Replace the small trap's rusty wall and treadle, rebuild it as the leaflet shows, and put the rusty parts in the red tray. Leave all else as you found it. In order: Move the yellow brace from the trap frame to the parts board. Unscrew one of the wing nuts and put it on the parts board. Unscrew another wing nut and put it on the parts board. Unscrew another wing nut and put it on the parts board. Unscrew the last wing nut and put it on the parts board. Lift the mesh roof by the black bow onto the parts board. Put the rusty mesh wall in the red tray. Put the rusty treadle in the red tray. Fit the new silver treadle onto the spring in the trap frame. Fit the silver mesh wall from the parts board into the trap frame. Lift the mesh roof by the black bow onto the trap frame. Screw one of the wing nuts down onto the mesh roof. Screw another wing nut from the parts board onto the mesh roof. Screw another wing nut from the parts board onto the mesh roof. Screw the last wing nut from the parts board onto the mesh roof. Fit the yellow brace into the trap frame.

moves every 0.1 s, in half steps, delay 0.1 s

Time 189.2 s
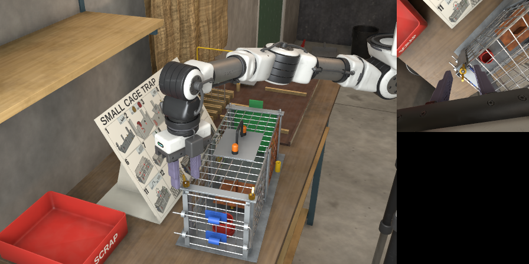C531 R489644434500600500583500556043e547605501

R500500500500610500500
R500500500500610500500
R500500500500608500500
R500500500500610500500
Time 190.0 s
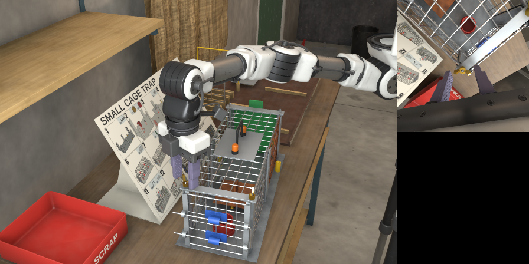C531 R489644434500600500559500419043e547604502

R500502500500540500500
R502500500500516500500
hold
hold
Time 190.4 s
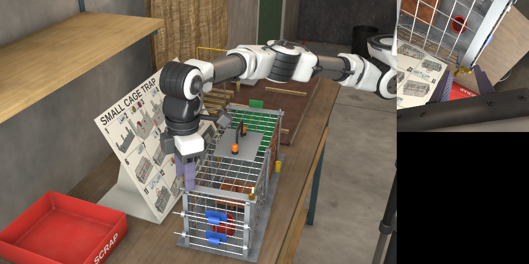C531 R489644434500600500537500407043e547603502

R500500500500500500460
R500500500500500500460
R500500500500500500460
hold
R500500498500500500490
R500500498500500500490
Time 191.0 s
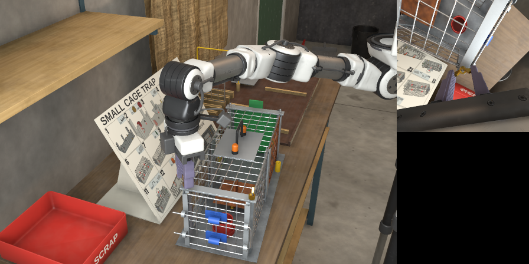C531 R489644434500600500537500407031e547603502

R500500500500496500490
R500500500500478500500
R500500500500454500500
R500500498500426500500
R500500500500404500500
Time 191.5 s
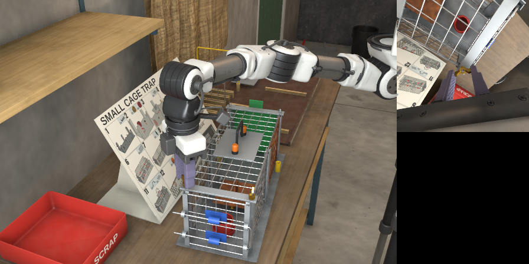C531 R489644434500600500551500414031e547603502

R500500500500394500500
R500500500500390500500
R500502500500390500500
R500502500500390500500
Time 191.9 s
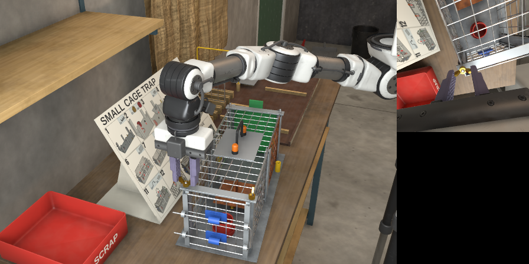C531 R489644434500600500595500468031e547604502

R498502500500390500500
R498502500500390500500
R498502500500392500500
R498502500500392500500
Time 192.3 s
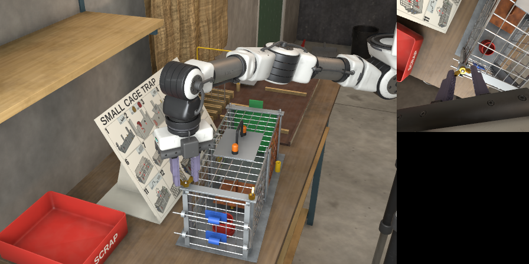C531 R490644434500600500590500544031e547605502

R498502500500390500500
R496502498500390500500
R496502498500390500500
R496502498500392502500
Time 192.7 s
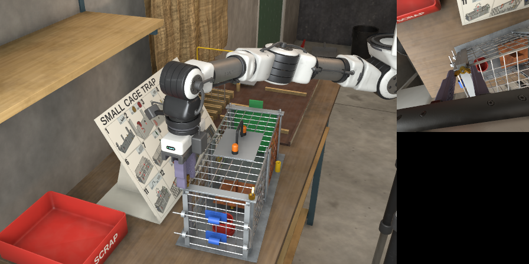C531 R490644434500600500533500594031e547605501

R496502498500408502500
R496502498500430502500
R496502498500458502500
hold
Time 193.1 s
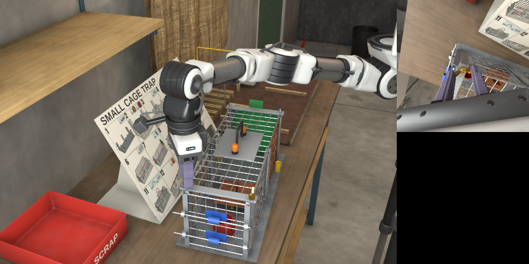C531 R490644435500600500470500595031e547605501

hold
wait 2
R500502500500500500500
hold
hold
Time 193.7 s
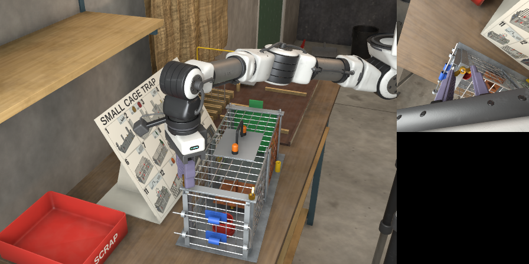C531 R490644435500600500462500593031e547606502

hold
R500502498500500500514
R500502500500500500512
hold
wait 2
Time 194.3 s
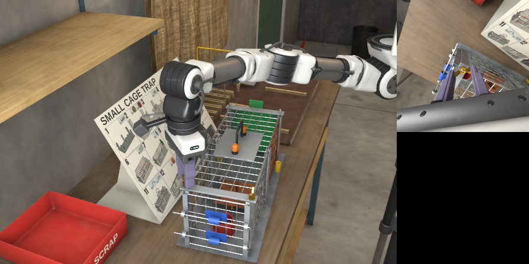C531 R490644435500600500462500592036e546605502

hold
R498498498500508500500
R498498498500530500500
R498498498500556502500
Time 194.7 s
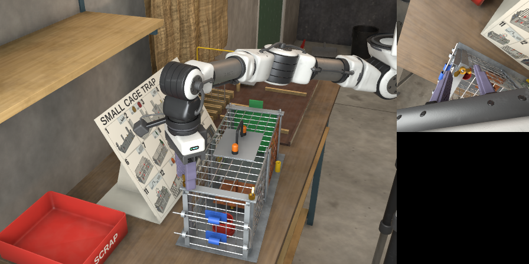C531 R490644435500600500464500593043e547606502

R498500500500582502500
R498500502500600500500
R500502502500608500500
R500500500500610500500
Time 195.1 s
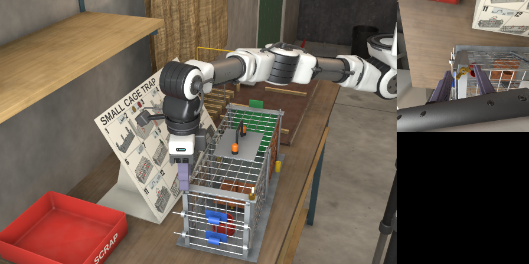C531 R489644434500600500515500599043e547605501

R500500500500610500500
R500500500498610500500
R500500500498608500500
R500500500500608500500
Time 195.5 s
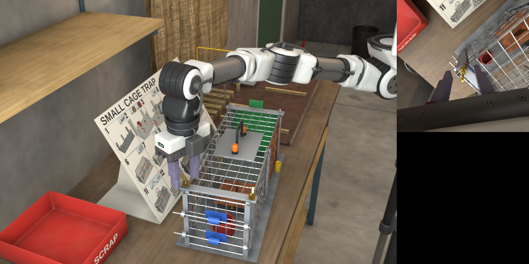C531 R489644434500600500580500560043e547605501

R500500498500610500500
R500500498500610500500
R500500500500610500500
R500500500500610500500
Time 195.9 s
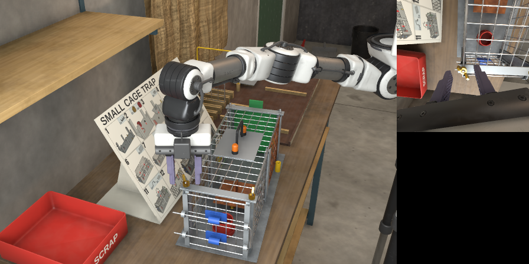C531 R489644434500600500599500487043e547604501

R500500500500610500500
R500500500500604500500
R500500500500586500500
R498500500500562500500
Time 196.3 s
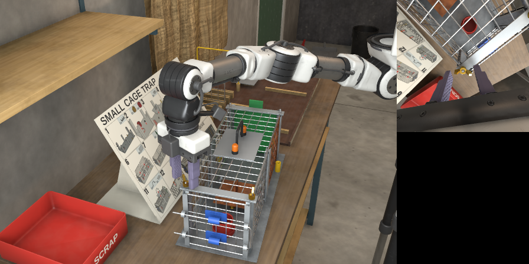C531 R489644434500600500562500422043e547604501

R498500500500532500500
R500500500
hold
R500500500500500500500
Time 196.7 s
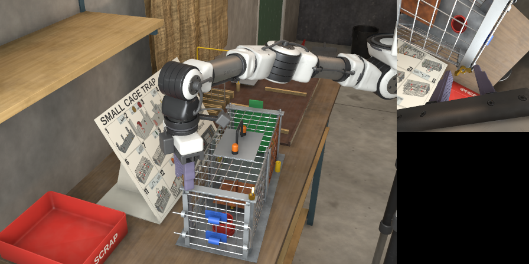C531 R489644434500600500537500407043e547604501

R500500500
hold
R500500500500500500460
R500500500500500500460
R500500500500500500460
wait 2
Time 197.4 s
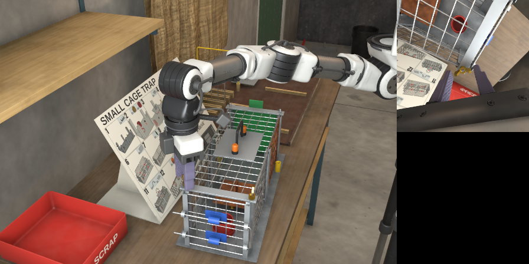C531 R489644434500600500537500407034e547603501

R500500500500500500490
R500500500500492500490
R500500500500472500490
R500500500500446500500
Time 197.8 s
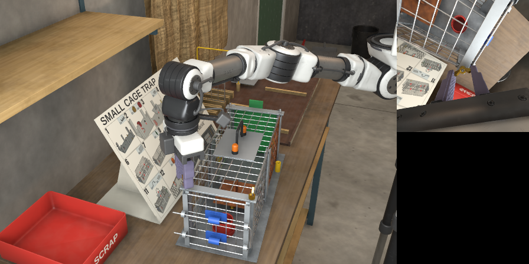C531 R489644434500600500541500409031e547604501

R500500500500418500500
R500498500500400500500
R500498500500392500500
R500498500500390500500
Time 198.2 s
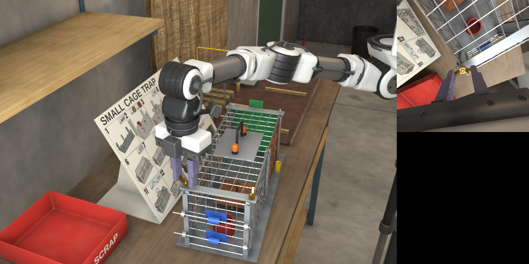C531 R489644434500600500585500447031e547604501

R498498502500390502500
R498500502500390502500
R498500502500392500500
R496500502500392500500
